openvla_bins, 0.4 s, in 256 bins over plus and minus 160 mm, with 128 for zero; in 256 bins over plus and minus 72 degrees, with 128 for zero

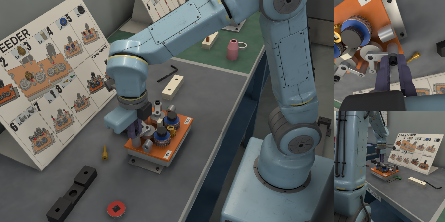R -73 44 879, 3 75 66, -60 54 -59, 12. Camera 698, -3 -75 -66

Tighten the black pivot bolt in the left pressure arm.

129 129 127 129 158 154 0
